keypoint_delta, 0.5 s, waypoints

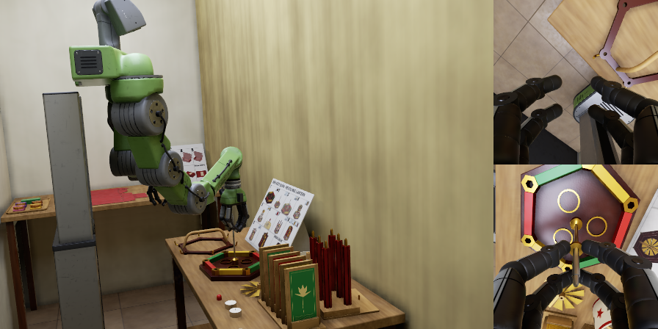R -69 480 1748, 0 100 -1, 82 1 57, 10, tips 18 -12 147, 18 14 147, -18 5 145, -18 -5 145. L -395 442 2102, 0 100 -1, 89 0 -45, 30, tips 18 23 147, 18 -23 147, -18 -23 147, -18 23 147. Base. Camera 642, -1 14 99, 100 6 0

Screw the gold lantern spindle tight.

R498499498505499510493499493t500515493i499479491m500484491r500516491 L500500500503500498495500502t500500500i500500500m500500500r500500500 B500500500
